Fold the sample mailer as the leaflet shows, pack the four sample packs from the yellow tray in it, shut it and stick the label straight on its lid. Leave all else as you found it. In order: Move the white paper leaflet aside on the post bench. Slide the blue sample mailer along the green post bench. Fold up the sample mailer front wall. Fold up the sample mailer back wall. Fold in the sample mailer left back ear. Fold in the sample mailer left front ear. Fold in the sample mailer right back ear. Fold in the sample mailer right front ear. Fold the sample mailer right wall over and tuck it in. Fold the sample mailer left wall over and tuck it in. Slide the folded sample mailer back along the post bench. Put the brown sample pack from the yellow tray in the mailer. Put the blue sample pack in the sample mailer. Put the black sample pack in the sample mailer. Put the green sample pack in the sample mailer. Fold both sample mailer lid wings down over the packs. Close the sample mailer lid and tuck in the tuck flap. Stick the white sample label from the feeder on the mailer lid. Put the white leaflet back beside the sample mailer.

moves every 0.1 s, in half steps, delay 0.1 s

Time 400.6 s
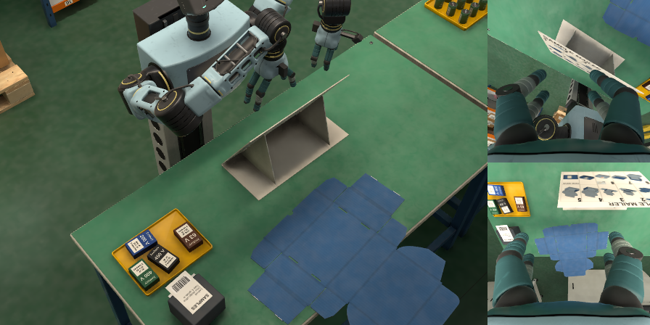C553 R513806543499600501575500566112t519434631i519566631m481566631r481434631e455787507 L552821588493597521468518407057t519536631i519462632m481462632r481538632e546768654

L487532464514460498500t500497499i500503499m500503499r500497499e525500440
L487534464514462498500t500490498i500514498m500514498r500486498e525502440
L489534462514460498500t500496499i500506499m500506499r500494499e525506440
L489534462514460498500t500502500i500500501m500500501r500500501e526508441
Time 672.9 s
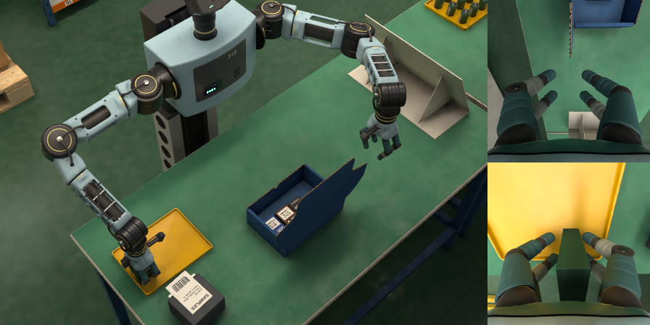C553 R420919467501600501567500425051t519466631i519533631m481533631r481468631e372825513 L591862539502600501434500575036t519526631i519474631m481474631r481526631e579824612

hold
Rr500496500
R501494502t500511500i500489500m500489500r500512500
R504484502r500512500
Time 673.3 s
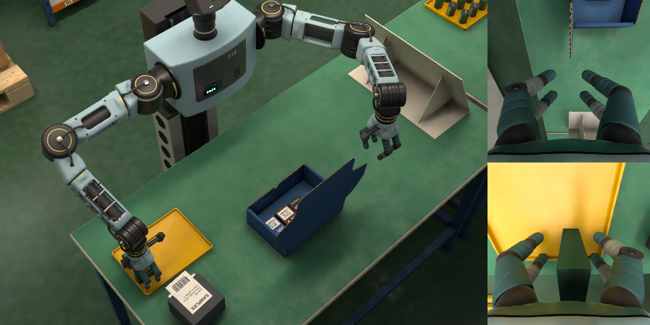C553 R420919467501600501567500425071t518456631i519544631m481543631r481457631e372825513 L591862538502600502434500575036t519526631i519474631m481474631r481526631e579824612

R506474500t500511500i500489500m500488500
R506466500t500507500i500493500r500506500
R501468502t500507498i500489498m500489498r500511498
R500476506t500504500i500496500m500496500r500504500
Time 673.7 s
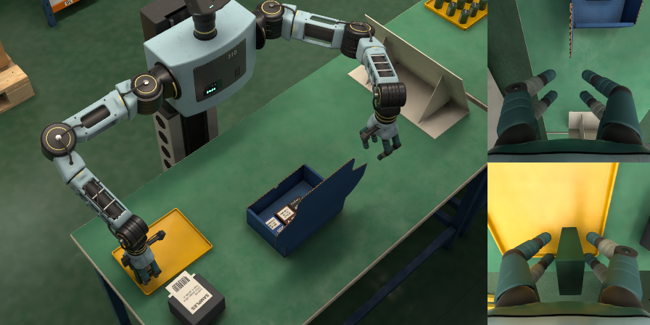C553 R421914467501600500567499425046t519469631i519532631m481531631r481469631e371824515 L591862538502600502434500575036t519526631i519474631m481474631r481526631e579824612

R497486508t500508499i500489498m500489498r500511498
R493492511t500517496i500477493m500477493r500523493
R489494512t500501500i500500501m500501500r500499500
R487498516t500495501i500506501
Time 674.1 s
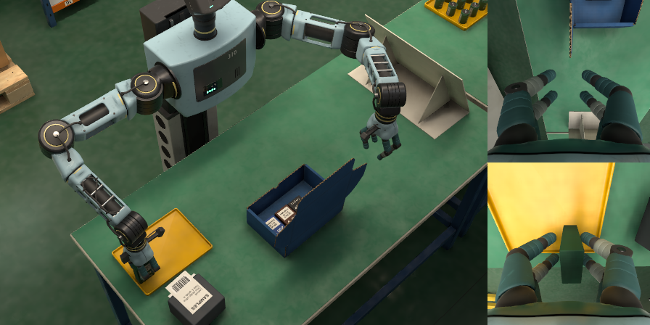C553 R420912468501600501567500425021t519481629i519518629m481518629r481482629e369823516 L591862538502600502434500575036t519526631i519474631m481474631r481526631e579824612

R487498516t500492502i500510502m500510502r500490502
R486500517t500496501m500506501r500494501
R489500515i500502501m500502501r500498501
R492500509
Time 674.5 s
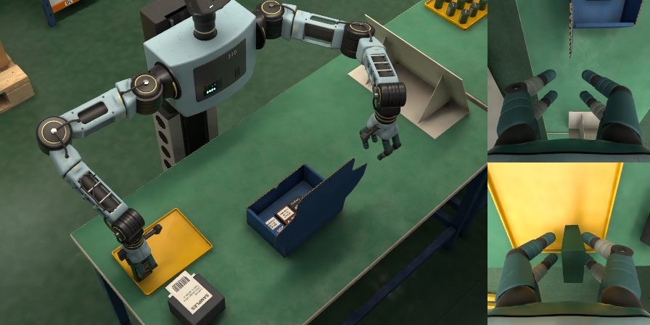C553 R418912470501600500567499425037t519473631i519527631m481527631r481473631e368823519 L591862539502600502434500575036t519526631i519474631m481474631r481526631e579824612

Rm500499500r500501500
hold
hold
hold
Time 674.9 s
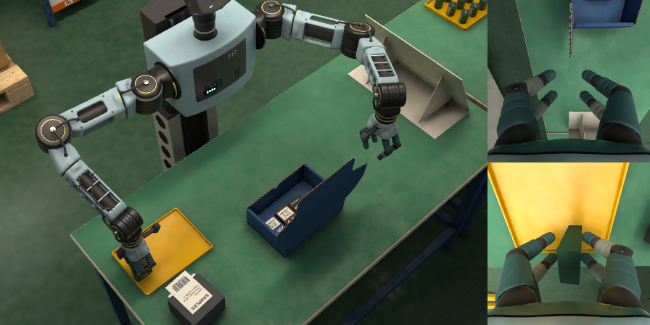C553 R417912471501600501567500425037t519473631i519527632m481527631r481473631e368823519 L591862538502600502434500575036t519526631i519474631m481474631r481526631e579824612

hold
hold
R500500500
hold
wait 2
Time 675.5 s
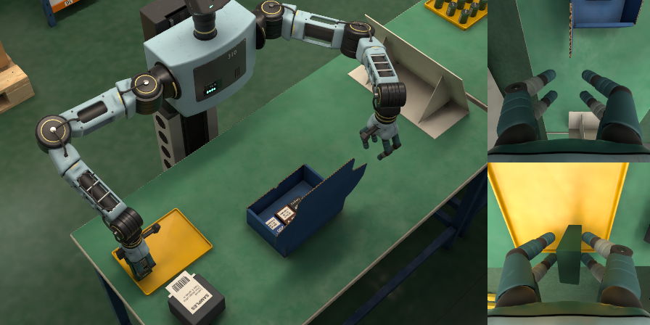C553 R417912470501600501567500425037t519473631i519527632m481527631r481473631e368823519 L591862538502600502434500575036t519526631i519474631m481474631r481526631e579824612

R498498507
R495496510
R493494514
R490492513
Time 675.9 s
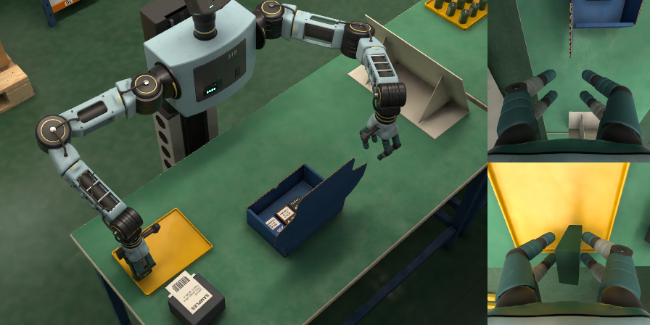C553 R416912471501600501567500425037t519473631i519527632m481527631r481473631e367822520 L591862538502600502434500575036t519526631i519474631m481474631r481526631e579824612

R492492515
R490494513
R493496511
hold
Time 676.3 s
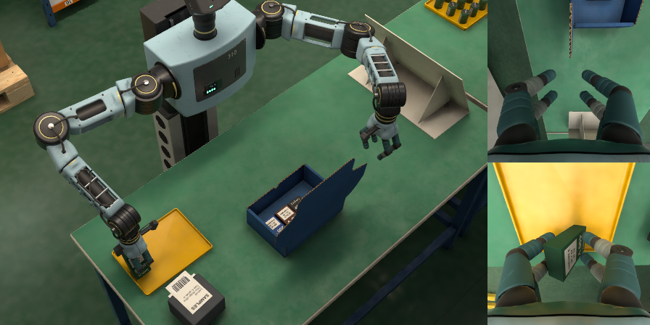C553 R415911473501600500567499425037t519473631i519527632m481527631r481473631e366821522 L591862539502600502434500575036t519526631i519474631m481474631r481526631e579824612

hold
hold
R500500503t500495500i500506500m500506500r500494500
R500504503t500483500i500518500m500518500r500482500
R500508503t500472500i500529500m500529500r500471500
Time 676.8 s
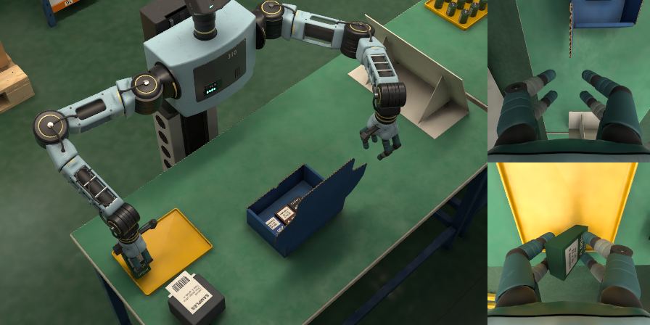C553 R415911473501600501567500425042t519471631i519529632m481529631r481471631e366821522 L591862538502600502434500575036t519526631i519474631m481474631r481526631e579824612

R500512503t500474500i500526499m500526500r500473500
R498514504i500518499
R495514507r500492499
R489512512
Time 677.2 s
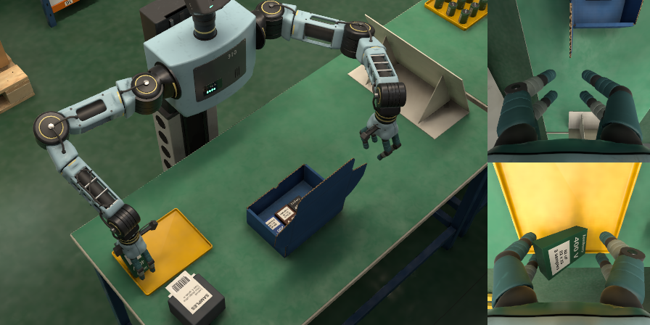C553 R415914474501600501567500425097t518443632i519556632m481556631r481444632e366822521 L591862538502600502434500575036t519526631i519474631m481474631r481526631e579824612

R485508516
R484506519m500501500e492502515
R484502519
R484502519
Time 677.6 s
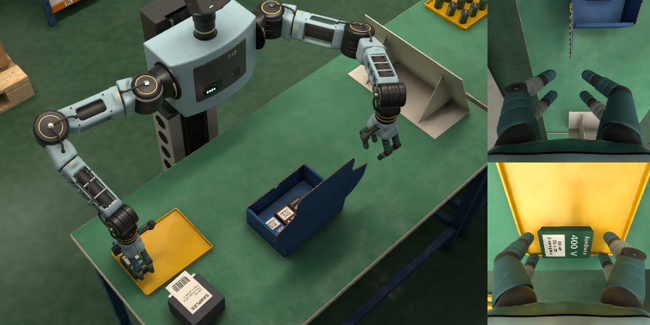C553 R412915476501600501567499425100t518442632i519558631m481557631r481442631e365822523 L591862539502600502434500575036t519526631i519474631m481474631r481526631e579825612

R486498517
R490500513
hold
hold
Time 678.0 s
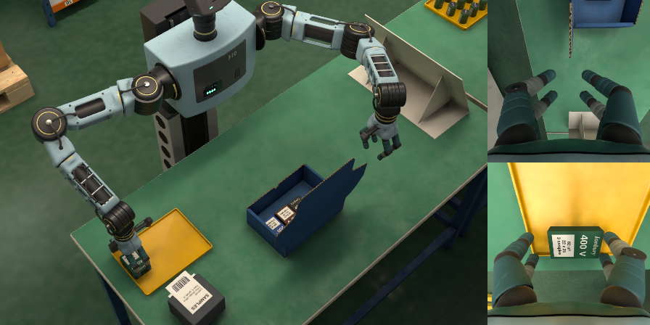C553 R410916478501600500567499425100t518442632i519558631m481558631r481442631e364821525 L591862539502600502434500575036t519526631i519474631m481474631r481526631e579825612

R500498503
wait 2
R505498496
R509498492
R511502491
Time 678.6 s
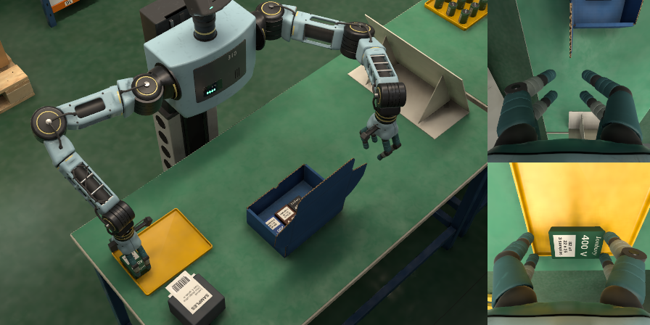C553 R410916478501600501567500425100t518442632i519558631m481558631r481442631e364821525 L591862539502600502434500575036t519526631i519474631m481474631r481526631e579825612

R509508492
R505514496
R502520499
R500520500
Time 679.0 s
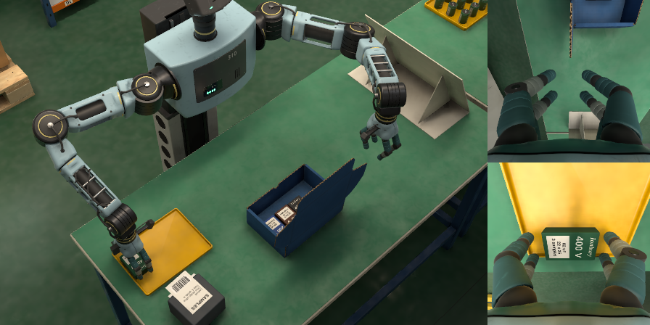C553 R412917476501600501567500425100t518442632i519558631m481558631r481442631e366822522 L591862538502600502434500575036t519526631i519474631m481474631r481526631e579825612

R500518503
hold
R500504503
hold
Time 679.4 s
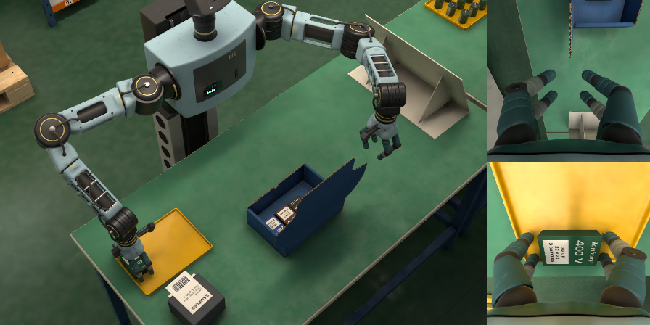C553 R412920476501600501567500425100t518442632i519558631m481558631r481442631e366822521 L591862538502600502434500575036t519526631i519474631m481474631r481526631e579825612

hold
Rt500511500i500489500m500489500r500512500
hold
Rt500510500i500489500m500489500r500512500
Rt500500499i500497501m500497501r500504501
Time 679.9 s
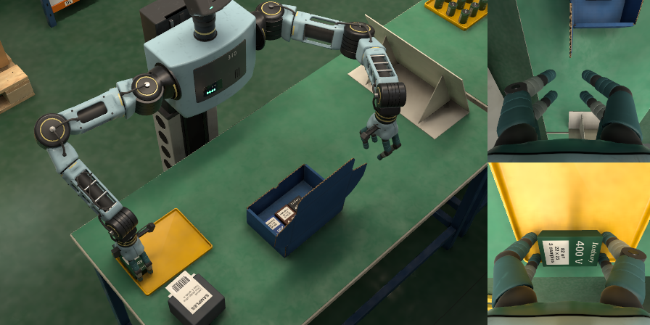C553 R412920476501600501567500425083t518451632i519550631m481550631r481451631e366822521 L591862538502600502434500575036t519526631i519474631m481474631r481526631e579825612

Rt500512500i500480500m500480500r500521500
Rt500524499i500462496m500462496r500538495
Rt500530497i500454491m500454491r500547490
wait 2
Rt500526498i500457492m500457492r500543491
Rt500525498i500459493m500459493r500541492
Rt500524498i500460493m500460493r500540492
Rt500523498r500539493
Ri500461494m500461494
R501496502r500538493
R501482502
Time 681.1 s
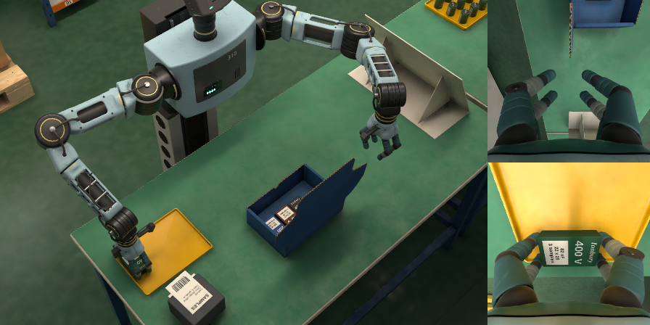C553 R412920476501600501567500425077t518454631i519547632m481547632r481454632e366822521 L591862538502600502434500575036t519526631i519474631m481474631r481526631e579825612

R505464503
R515450508
R533444517
R556442526
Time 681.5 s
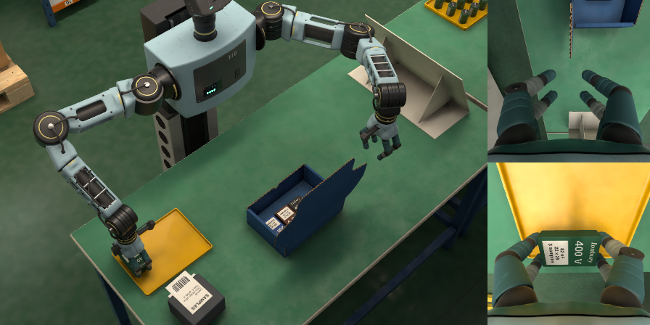C553 R413915477501600500566499425077t518454631i519547632m481547632r481454632e365821523 L591862538502600502434500575036t519526631i519474631m481474631r481526631e579825612

R578440533
R592440540t500522498i500462494m500462494
R599442545
R601446545
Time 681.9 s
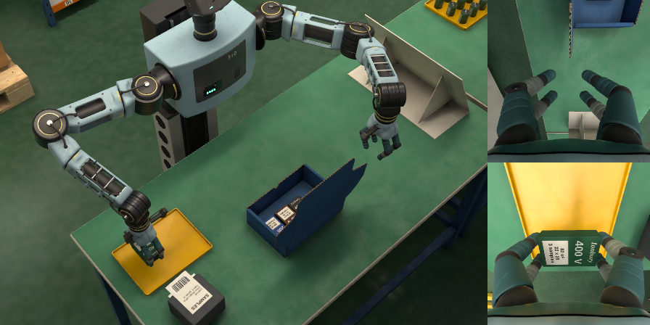C553 R426905482501600500567499425077t518454631i519547632m481547632r481454632e367822521 L591862538502600502434500575036t519526631i519474631m481474631r481526631e579825612

R604452548
R608460547t500522499i500463495r500537494
R613470548
R614478547m500463495r500536494e577516421
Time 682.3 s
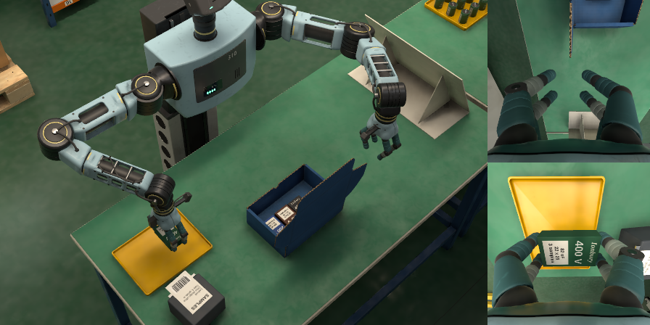C553 R444897490501600500566500425077t518454631i519547632m481547632r481454632e374825511 L591862539502600502434500575036t519526631i519474631m481474631r481526631e579825612

R614480550
R615480551i500462494m500462494r500538493e601510424
R617480550
R617482550e620508437
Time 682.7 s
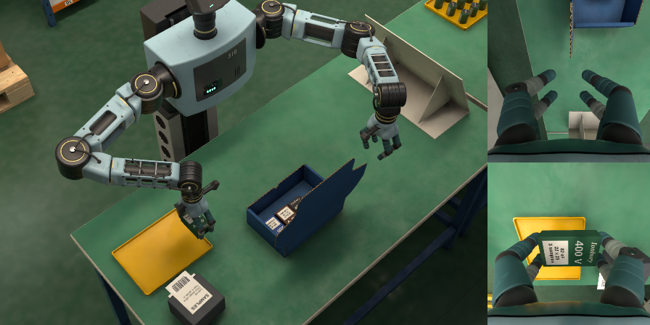C553 R464894498501600501566500425077t518454631i519547632m481547632r481454632e390827498 L591862539502600502434500575036t519526631i519474631m481474631r481526631e579823612

R617484550
R615488551
R614492550e630506468
R614494550
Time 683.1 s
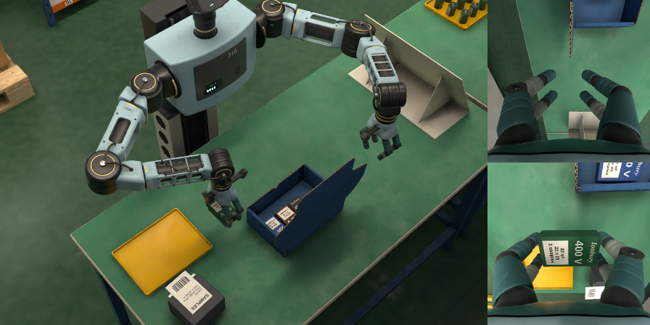C553 R484891506500600501566500425077t518454631i519547632m481547632r481454632e412829490 L592862539502600502434500575036t519526631i519474631m481474631r481526631e579823612

R615494549
R617494547
R617498547
R615500549
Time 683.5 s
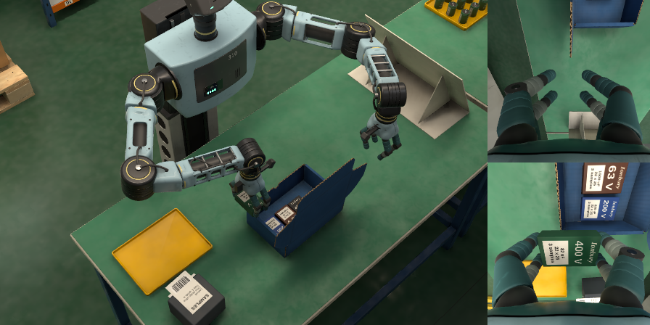C553 R504891514500600500566500425076t518454631i519547632m481547632r481454632e435830489 L592862539502600501434500575036t519526631i519474631m481474631r481526631e579824612

R615498549
R616498546e616502540
R617498545
R616504543
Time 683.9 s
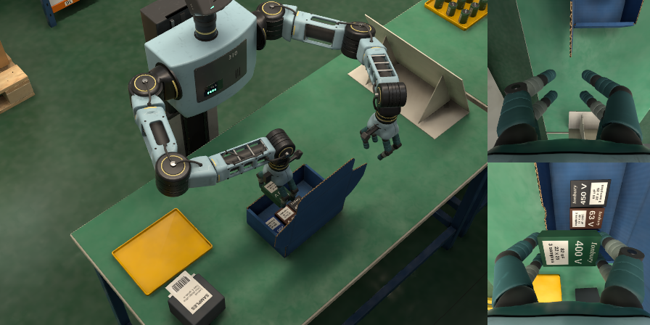C553 R524891522500600501566501425076t518454631i519547632m481547632r481454632e455831495 L592862539502600501434500575036t519526631i519474631m481474631r481526631e579824612

R611510544
R602526542i500463495r500537494
R588542538
R563558528
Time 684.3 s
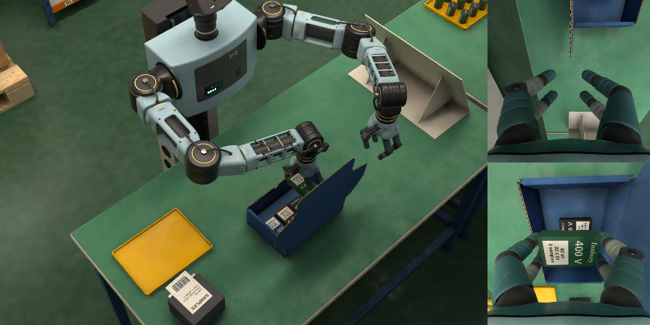C553 R543893530500600501566501425076t518454631i519547632m481547632r481454632e472833507 L592862539502600501434500575036t519526631i519474631m481474631r481526631e579824612

R537568516
R518576506e518532530
R506576498
R500556497
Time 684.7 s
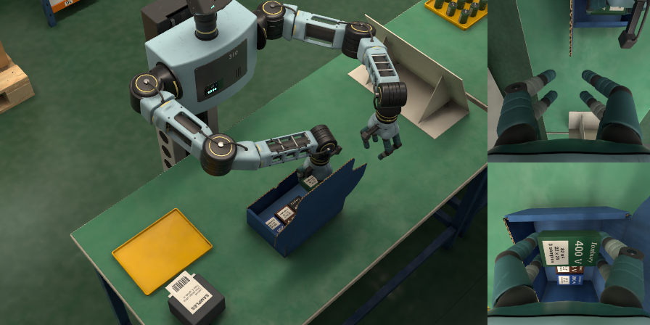C553 R550905533500600501566500425076t518454631i519547632m481547632r481454632e477839514 L592862539502600501434500575036t519526631i519474631m481474631r481526631e579824612

hold
hold
hold
hold
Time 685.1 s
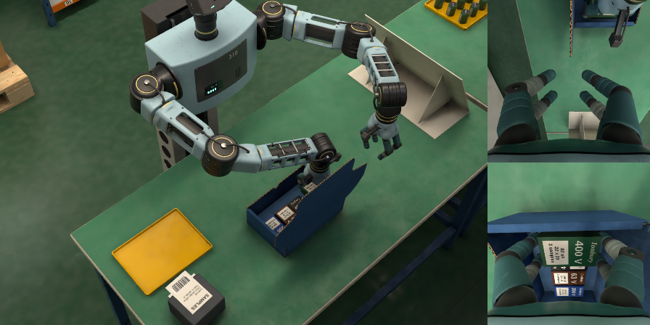C553 R550910533501600501567500425076t518454631i519547632m481547632r481454632e477840515 L592862539502600501434500575036t519526631i519474631m481474631r481526631e579824612

hold
R496498498
R495498497
hold
hold
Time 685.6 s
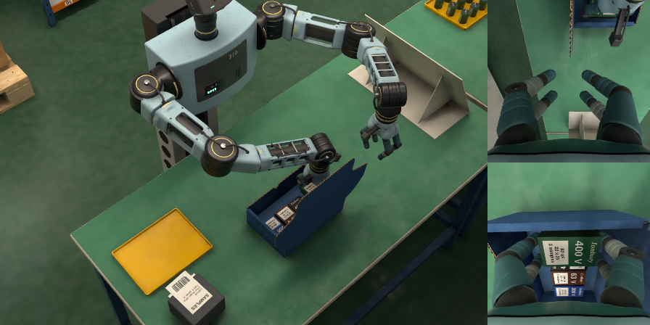C553 R550910532501600501567500425076t518454631i519547632m481547632r481454632e477840514 L592862539502600501434500575036t519526631i519474631m481474631r481526631e579824612

hold
hold
R496518498
R494534500
R494546500
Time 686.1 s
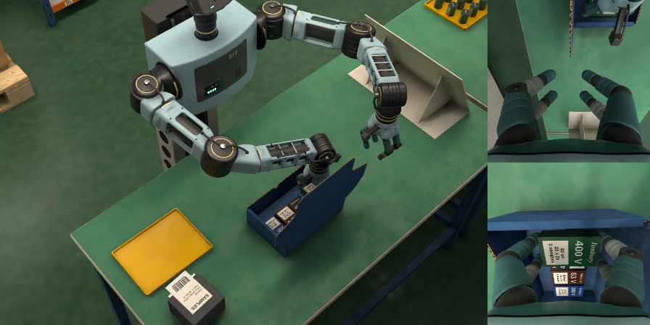C553 R550912532501600500567500425076t518454631i519547632m481547632r481454632e477842515 L592862539502600501434500575036t519526631i519474631m481474631r481526631e579824612

R496542501
R496530498
hold
Rt500521498m500463495r500536494
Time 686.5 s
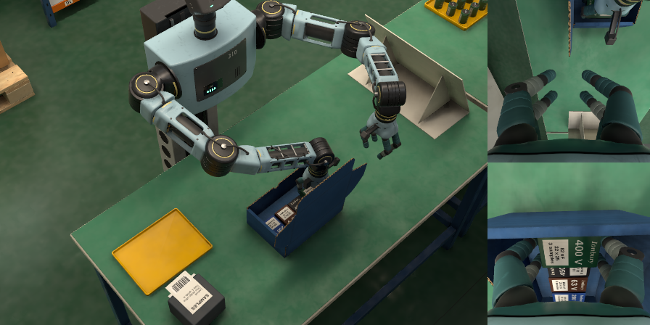C553 R550916532501600500567499425076t518455631i519547632m481548631r481455631e477843517 L591862539502600501434501575036t519526631i519474631m481474631r481526631e579824612

Ri500464495m500464496
Rt500520499i500465495r500535495
Ri500466496m500465496r500534496
R496518498t500519499i500467496m500467497r500533496
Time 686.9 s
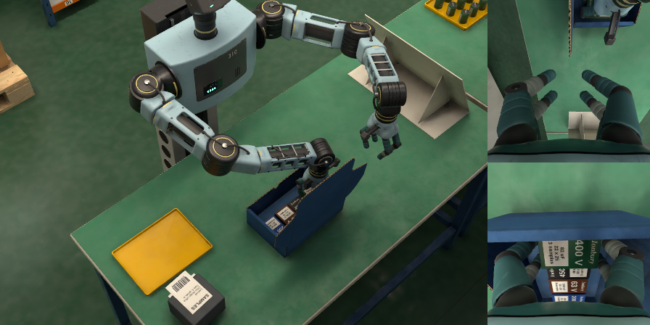C553 R550917532500600499567499425076t518454631i519547632m481547631r481454631e477844517 L592862539502600501434500575036t519526631i519474631m481474631r481526631e579824612

R494520500
R494522500
R494524500
R494524500t500518499i500468496m500468497r500532496
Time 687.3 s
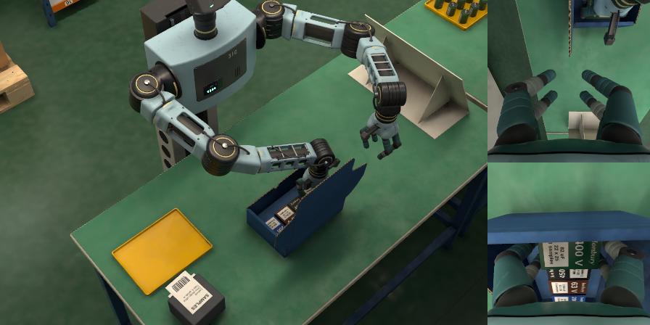C553 R550917532500600499567499425076t518454631i519547632m481548631r481454631e478844517 L592862539502600501434500575036t519526631i519474631m481474631r481526631e579824612

R494524500
R494522500
R494520500
R494518500
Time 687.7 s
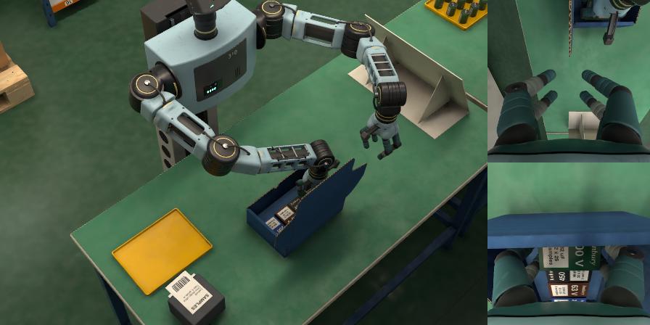C553 R550919532500600499567499425076t518455631i519547632m481548631r481455631e477845518 L592862539502600501434500575036t519526631i519474631m481474631r481526631e579824612

Rt500517499i500470497m500469497r500530497
R497498500500500500500t500517500i500471498m500471498r500529497
hold
hold
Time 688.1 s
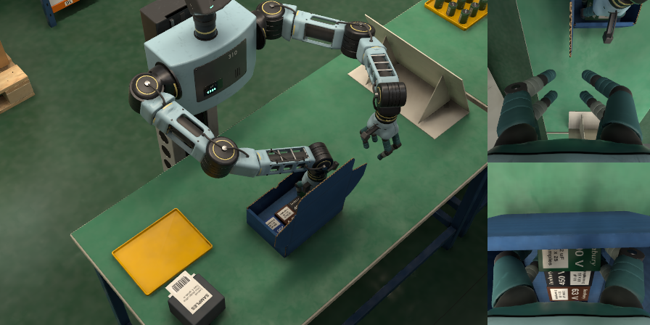C553 R549920532501600500567500425076t518454631i519547632m481547631r481455631e477846517 L592862539502600501434500575036t519526631i519474631m481474631r481526631e579824612

hold
hold
hold
R497500500503500497500
R498498501t500518499i500470497m500470497r500531496
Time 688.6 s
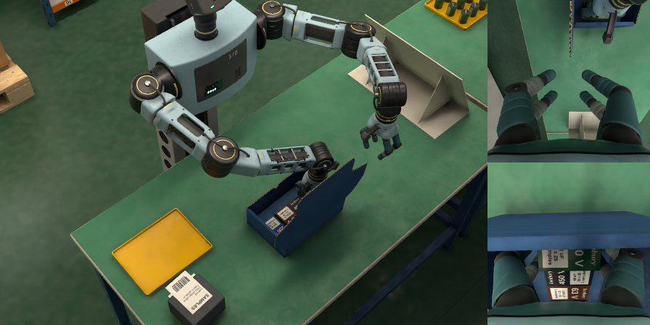C553 R550920532501600500567500425076t518454631i519547632m481547631r481454631e477845517 L592862539502600501434500575036t519526631i519474631m481474631r481526631e579824612

R497498503503500495500
hold
R497498503503500495500
R498498501505500496500t500517500i500471498m500471498r500529497
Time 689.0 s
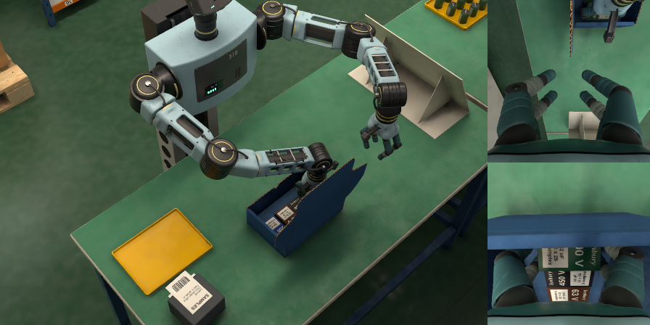C553 R550920532503600502567499425076t518454631i519547632m481547631r481454631e476846516 L592862539502600501434500575036t519526631i519474631m481474631r481526631e579824612

R498498501505500496500
R498498501505500496500
hold
R498498501502500496500t500518499i500470497m500470497r500531496
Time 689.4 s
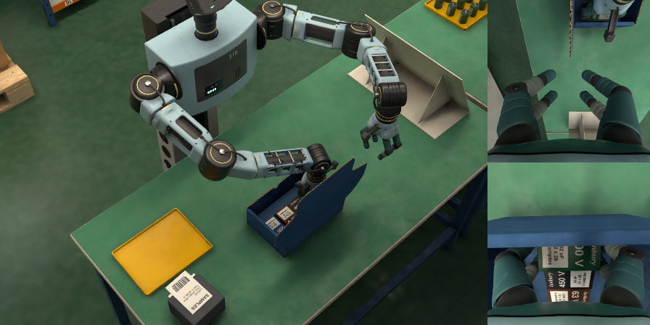C553 R550920533506600505567500425076t518454631i519547632m481547631r481454631e475846515 L592862539502600501434500575036t519526631i519474631m481474631r481526631e579824612

R498498501503500495500t500519499i500469497m500469497r500532496
hold
R498496501505500496500
R497496500505500496500
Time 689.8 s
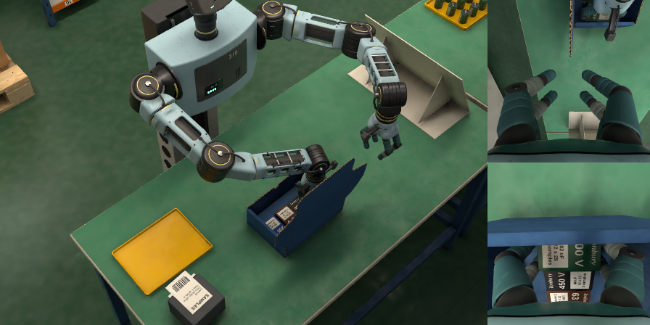C553 R550920533508599506567500425076t518454631i519547632m481547631r481454631e474846514 L592862539502600501434500575036t519526631i519474631m481474631r481526631e579824612

R497498500t500518500r500531497
R496500501503500495500
hold
R498500501503500495500
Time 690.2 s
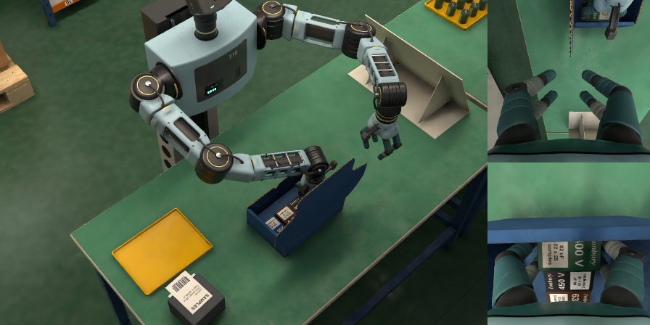C553 R550920533510599508567499425076t518454631i519547632m481547631r481454631e472847513 L592862539502600501434500575036t519526631i519474631m481474631r481526631e579824612

Rt500521499i500466496m500466496r500535495
R497500500505500496500t500522498i500464495m500464495r500536494
hold
R496500501505500496500
